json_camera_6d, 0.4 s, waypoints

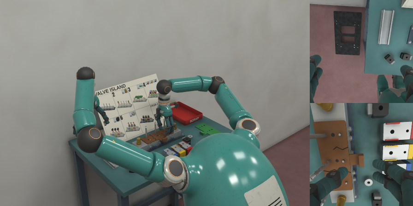R 49 135 1778, 2 90 43, 61 33 -72, 40, tips 0 -31 146, 12 26 147, -12 26 147. L -270 101 1514, 3 90 44, 79 -29 54, 126, tips 0 75 145, 12 -74 147, -12 -74 147. Base. Camera 1007, -3 -90 -44
{"right": {"position": [0.049, 0.135, 1.778], "rotation": [0.793, -0.282, 0.540, 0.609, 0.332, -0.721], "gripper": 0.040, "thumb": [0.000, -0.031, 0.146], "index": [0.012, 0.026, 0.147], "middle": [-0.012, 0.026, 0.147]}, "left": {"position": [-0.270, 0.101, 1.514], "rotation": [-0.610, -0.331, 0.720, 0.792, -0.286, 0.539], "gripper": 0.126, "thumb": [0.000, 0.075, 0.145], "index": [0.012, -0.074, 0.147], "middle": [-0.012, -0.074, 0.147]}, "base": [0.000, 0.000, 0.000]}

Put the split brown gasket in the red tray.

{"right": {"position": [0.049, 0.138, 1.780], "rotation": [0.791, -0.282, 0.544, 0.612, 0.331, -0.718], "gripper": 0.026, "thumb": [0.000, -0.023, 0.146], "index": [0.012, 0.020, 0.147], "middle": [-0.012, 0.020, 0.147]}, "left": {"position": [-0.270, 0.101, 1.514], "rotation": [-0.610, -0.332, 0.719, 0.792, -0.286, 0.540], "gripper": 0.126, "thumb": [0.000, 0.075, 0.145], "index": [0.012, -0.074, 0.147], "middle": [-0.012, -0.074, 0.147]}, "base": [-0.001, 0.000, 0.000]}
